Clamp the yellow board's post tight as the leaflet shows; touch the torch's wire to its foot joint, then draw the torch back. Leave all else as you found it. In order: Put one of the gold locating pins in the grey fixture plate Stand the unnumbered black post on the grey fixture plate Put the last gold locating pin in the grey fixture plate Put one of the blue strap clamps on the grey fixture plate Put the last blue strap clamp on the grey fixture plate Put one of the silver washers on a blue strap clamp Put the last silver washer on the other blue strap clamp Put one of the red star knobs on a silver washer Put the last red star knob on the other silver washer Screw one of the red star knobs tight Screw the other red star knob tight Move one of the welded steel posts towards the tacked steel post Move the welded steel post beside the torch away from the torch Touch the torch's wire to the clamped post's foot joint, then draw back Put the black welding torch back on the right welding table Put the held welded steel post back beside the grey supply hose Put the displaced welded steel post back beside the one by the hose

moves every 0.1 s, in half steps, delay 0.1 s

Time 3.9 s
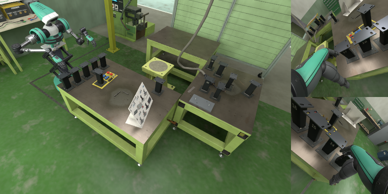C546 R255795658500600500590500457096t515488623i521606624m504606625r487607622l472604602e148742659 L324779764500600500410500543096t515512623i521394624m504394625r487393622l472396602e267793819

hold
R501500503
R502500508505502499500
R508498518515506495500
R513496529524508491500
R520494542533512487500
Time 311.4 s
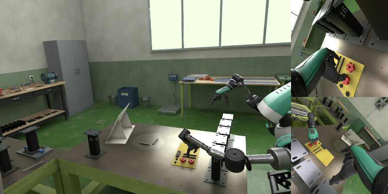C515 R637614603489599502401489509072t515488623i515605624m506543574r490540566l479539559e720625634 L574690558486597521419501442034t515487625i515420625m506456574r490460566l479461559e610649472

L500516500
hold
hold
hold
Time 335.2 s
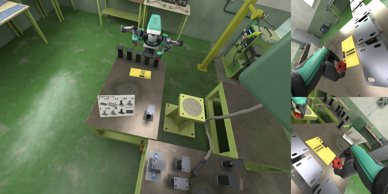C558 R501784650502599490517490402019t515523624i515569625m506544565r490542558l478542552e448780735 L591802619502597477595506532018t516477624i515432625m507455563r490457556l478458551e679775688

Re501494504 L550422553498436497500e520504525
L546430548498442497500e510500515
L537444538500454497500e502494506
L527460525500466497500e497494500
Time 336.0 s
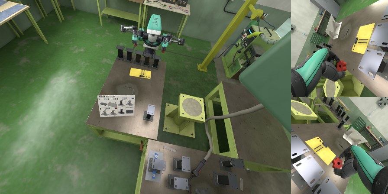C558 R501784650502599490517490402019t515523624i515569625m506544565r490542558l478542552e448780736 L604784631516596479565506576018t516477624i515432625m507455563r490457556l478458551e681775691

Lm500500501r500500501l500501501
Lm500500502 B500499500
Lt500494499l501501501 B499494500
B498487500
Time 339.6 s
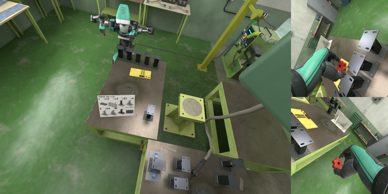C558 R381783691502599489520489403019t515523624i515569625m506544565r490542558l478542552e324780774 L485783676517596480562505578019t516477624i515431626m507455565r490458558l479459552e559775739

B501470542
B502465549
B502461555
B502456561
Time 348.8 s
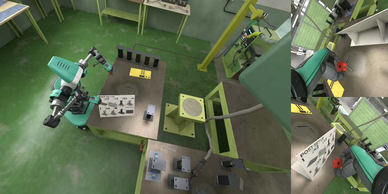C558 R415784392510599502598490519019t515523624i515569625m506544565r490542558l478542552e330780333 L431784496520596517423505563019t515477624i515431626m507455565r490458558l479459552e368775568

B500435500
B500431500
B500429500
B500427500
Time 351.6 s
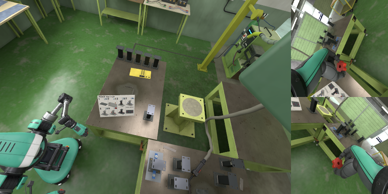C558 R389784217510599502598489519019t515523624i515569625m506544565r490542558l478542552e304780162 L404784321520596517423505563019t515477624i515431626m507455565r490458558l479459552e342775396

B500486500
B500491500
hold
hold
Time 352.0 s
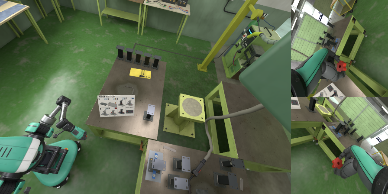C558 R388784211510599502598489519019t515523624i515569625m506544565r490542558l478542552e303780155 L403784314520596517423505563019t515477624i515431626m507455565r490458558l479459552e341775390

Rt500507499i501495500
hold
hold
hold
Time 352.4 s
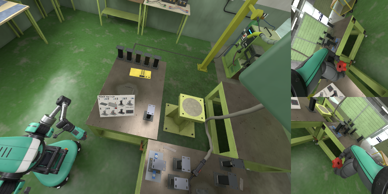C558 R388784211510599502598489519018t515524624i516570625m506544565r490542558l478542552e303780155 L403784315520596517423505563019t515477624i515431626m507455565r490458558l479459552e341775390

hold
hold
hold
B502500500
B505500500
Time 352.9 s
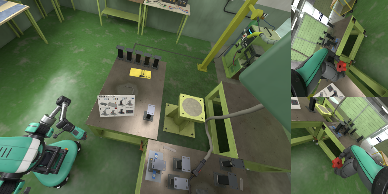C558 R388784211510599502598489519018t515524624i516570626m506544565r490542558l478542552e303780155 L403784314520596517423505563019t515477624i515431626m507455565r490458558l479459552e341775390

B508500500
B510500500
B512500500
B514500500
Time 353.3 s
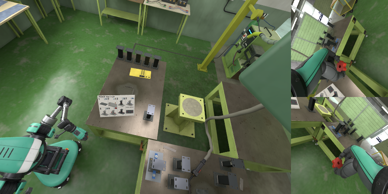C558 R392784210510599502598489519018t515524624i516570626m506544565r490542558l478542552e307780155 L407784314520596517423505563019t515477624i515431626m507455565r490458558l479459552e345775389

B516499500
B519499500
B522500500
B524500499
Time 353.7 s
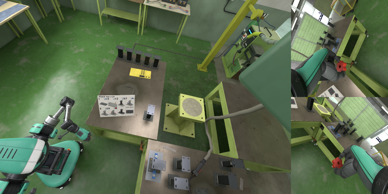C558 R399784209510599502598489519018t515524624i516570626m506544565r490542558l478542552e314780153 L414784312521596517423505563019t515477624i515431626m507455565r490458558l479459552e353775388

B526500500
B527500500
B529500500
B531499499
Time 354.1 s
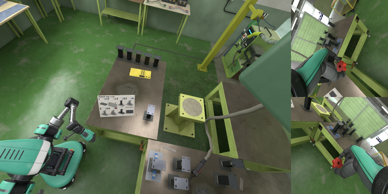C558 R409784207510599502598489519018t515524624i516570626m506544565r490542558l478542552e325780152 L425784311520596517423505563019t515477624i515431626m507455565r490458558l479459552e363775386

B534499500
B535500500
B536500500
B538500499
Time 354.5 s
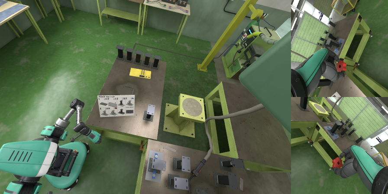C558 R421784205510599502598489519018t515524624i516570626m506544565r490542558l478542552e335780150 L437784309520596517423505563019t515477624i515431626m507455565r490458558l479459552e373775385

B539499500
B540499500
Rt501505499 B541499500
B543500499
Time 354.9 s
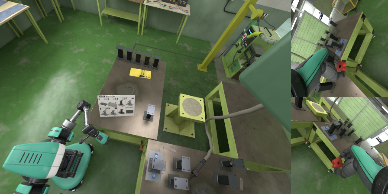C558 R437784202510599502598489519018t515524624i516570626m506544565r490542558l478542552e350780147 L452784306520596517423505563019t515477624i515431626m507455565r490458558l479459552e389775382

B543500500
B544500500
B544499500
B545499499
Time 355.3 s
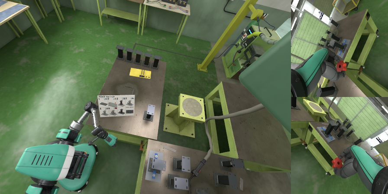C558 R454784200510599502598489519018t516523624i516570626m506544565r490542558l478542552e367780145 L470784303520596517423505563019t515477624i515431626m507455565r490458558l479459552e406775379

B545499500
B545500500
B545500500
B545500499
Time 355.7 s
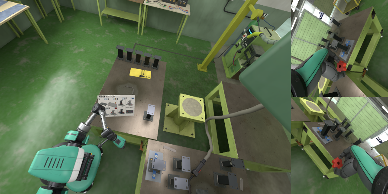C558 R472784196510599502598490519018t516523624i516570626m506544565r490542558l478542552e385780142 L488784300520596517423505564019t515477624i515431626m507455565r490458558l479459552e424775376

B545499499
B544499500
B544499500
B543500500
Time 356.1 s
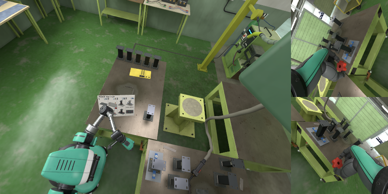C558 R491784193510599502598489519018t516523624i516570626m506544565r490542558l478542552e407780138 L507784296520596517423505564019t515477624i515431626m507455565r490458558l479459552e446775372

B542500499
B541500500
B540499500
B539499500
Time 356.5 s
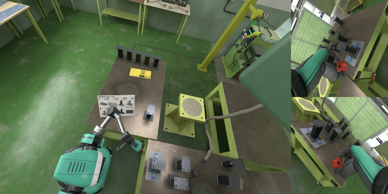C558 R508784190510599502598489519018t516523624i516570626m506544565r490542558l478542552e423780135 L524784294520596517423505564019t515477624i515431626m507455565r490458558l479459552e462775370

B538499499
B536500500
B534500500
B533500500
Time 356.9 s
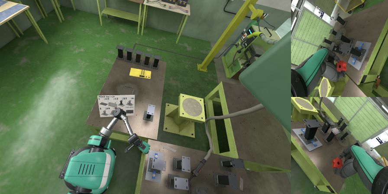C558 R522784188510599502598490519018t516523624i516570626m506544565r490542558l478542552e437780133 L538784291520596517423505564019t515477624i515431626m507455565r490458558l479459552e477775367

B531499499
B529499500
B527500500
B526500500
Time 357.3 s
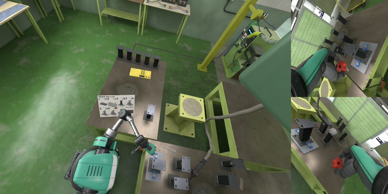C558 R532784185510599502598490519018t516523624i516570626m506544565r490542558l478542552e446780131 L549784289520596517423505564019t515477624i515431626m507455565r490458558l479459552e486775365

B523500499
B521499500
B519500500
B517500500
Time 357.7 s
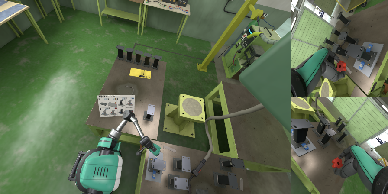C558 R541784184510599502598490518018t516523624i516570626m506544565r490542558l478542552e455780129 L558784287520596517423505564019t515477624i515431626m507455565r490458558l479459552e496775364

B514500500
B511500500
B509500500
B507500500
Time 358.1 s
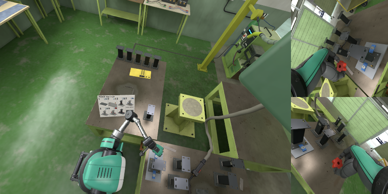C558 R547784183510599502598490518018t516523624i516570626m506544565r490542558l478542552e462780128 L564784286520596517423505564019t515477624i515431626m507455565r490458558l479459552e502775363

B505500500
hold
hold
hold
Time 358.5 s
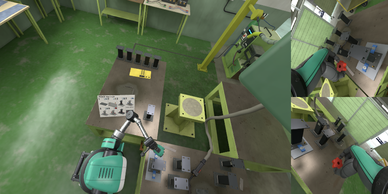C558 R549784183510599502598490518018t516523624i516570626m506544565r490542558l478542552e463780128 L565784286520596517423505564019t515477624i515431626m507455565r490458558l479459552e504775362

hold
hold
hold
R503518522498482501500 L503528508500504500500e501524509
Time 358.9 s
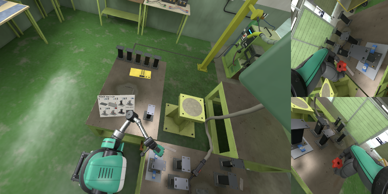C558 R548784183510599502598490518018t516523624i516570626m506544565r490542558l478542552e463780128 L565784286520596517423505564019t515477624i515431626m507455565r490458558l479459552e503775362

R510540545498462501500 L508562514501510502500e493542522
R518562566497446502500 L515598524502516503500e485558530
R521570574497438502500t501507499i500492498r500500499 L520612528502518503500e476556532
R521578581495432503500t501508499i500491498m500501499r500501499 L519622526502518503500
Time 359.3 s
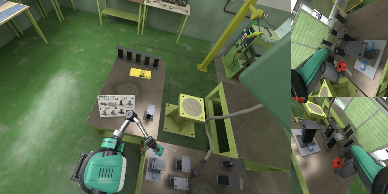C558 R551795194508600503587492549018t516523624i516569626m506544565r490542558l478542552e468781129 L567801290520597516429503571019t515477624i515431626m507455565r490458558l479459552e501785367

R521580581497430502500t502510498i501489497r500501498l500500499 L516622523501518502500i501508498
R522582583497430502500t501512498i501489497m500501498 L513622522501520502500t500492499i501509498r500499499
R522580583497430502500t501513497i502487497 L516620518501518502500t500491498i501510497m500500499l500499499
R521578585497430502500t501514497e585520543 L520614498501514502500t500489498i501511497r500499498
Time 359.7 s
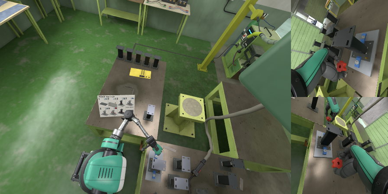C558 R555811211504600502554496584018t516523624i515568625m506545563r490543556l478542551e482785134 L571825294521597515439501579019t515478624i515432625m507455564r490458557l479459552e496794372

R522578583498432504500t500514497e586520552 L525608473503510500500t501487498i502512497
R522578583497432502500e588526562 L529592455t501485497i502513497m500500499
R522580583497434502500e588534572 L527576451500502500500
R531580581498446501500e584538580 L519558464t501486497
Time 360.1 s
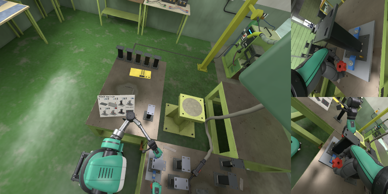C558 R559825225501600501515499599018t516524624i515569625m506545563r490543556l478542551e495788142 L576843289521597515443499582018t515477624i515432625m507455563r490457556l478458551e500796370

R542584576498462501500e572538581 L507546483i502514496e515502490
R547580562e557536573 L501526494
R542570549499494498500e539530558 L500506497t500491498i501509498
R528560529e520526535 Lt500495499i501505499
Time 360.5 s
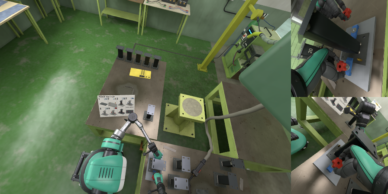C558 R567841239499600500492500600018t516524624i515569625m506545563r490543556l478542551e510795158 L577851285521597515443500582018t515477624i515432625m507455563r490457556l478458551e505797367

R515548514e509522516 Lm500500501r500500501
R507528503e501512502 Ll500501501
Rt500509498i501491498 Lm500500502
Rt500505499i501495499
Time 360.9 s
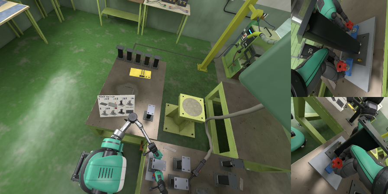C558 R570850242500600500492500600018t516524624i515569625m506545563r490543556l478542551e513800163 L577851285521597515443500582019t515478624i515432625m507455564r490457557l478459552e505797367

Rm500500501r500500501
Rl501500501
R497500500m500499502
R496504501 L500502500
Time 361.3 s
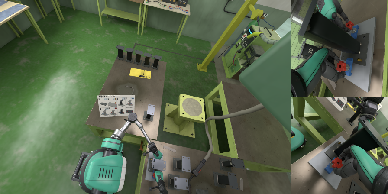C558 R570850242500600500492500600019t516523624i515569625m506545564r490543557l478541552e513800163 L577851285521597515443500582019t515478624i515432625m507455565r490457557l478459552e505797367

R497506502
R498506501 L500502500
R498504501 L500502500
R498504501 L500504500
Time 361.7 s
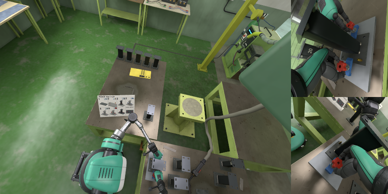C558 R570851243500600500492500600018t516523624i515569625m506544565r490543557l478542552e513800163 L577852285521597515443500582019t515478624i515432625m507455565r490457557l478459552e505797367

R498504501 L500504500
hold
R500502500 L500502500
R500502500
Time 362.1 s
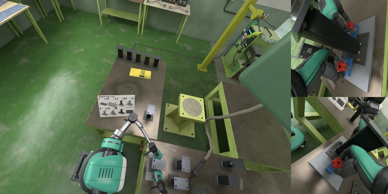C558 R569852243500600500492500600018t516523624i515569625m506544565r490543557l478542552e513801163 L577853285521597515443500582019t515478624i515432625m507455565r490457557l478459552e505797367

R500504500 L500502503
L500502503
R498502501 L498502501
R498502501 L500502500
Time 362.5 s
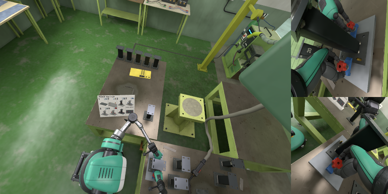C558 R570853243500600500492500600019t515523624i516569625m506544565r490543557l478542552e513801163 L578853285521597515443500582019t515477624i515431625m507455565r490457557l478459552e505797367

L500502500
Rt500507499i500494499
Rt501509498i501493498m500500499
Rt501511498i501491498m500501499r500500499l500500499 Lt501494499i500507499
R500502500t501512498i501490498m500501498 Lt502492498i501508498m500500499
Rt501514497i501488497 L498500501500502500500t502490498i502511497r500500499l501499499
R500502500500510500500t501515497i502488497 L498502501500510500500t502488498i502512497m500500498
R500502500500522500500 L498502501500522500500t501493499i501508498l500499499
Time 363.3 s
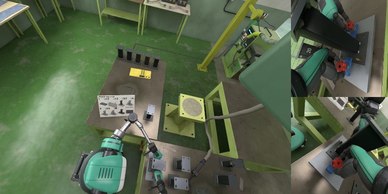C558 R569853243500600500492500600019t515523624i515568625m506545563r490543557l478541551e513801163 L578854285521597514444500583018t515477624i515432625m507455564r490457557l478459552e505798367

R500502500500544500500 L497502502500540500500t501492499i501509498
R503502500500562500500e478468466 L497502502500558500500t501491498i502511498
R503502500502574499500 L496502505500570500500t501489498i502512497
R502502499502578499500 L498502504500576500500t501488498i502514497
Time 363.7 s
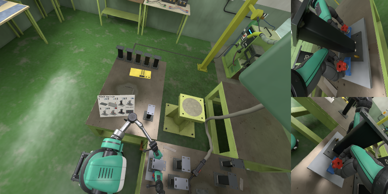C558 R570853243500600499518501598018t514523624i516567625m506545563r490543557l478541551e511798159 L577854285524597509465500594018t516477624i515431625m507455563r490457556l478458551e505798367

R502502499502580499500e484436492 L498502504500576500500t501488497i502515496
R502502499500580500500 L498502504500578503500
R500502500500580500500t503514497r499501499 L498502504500578503500
R502502499500582500500 L498502504498578501500r499499499e545502463
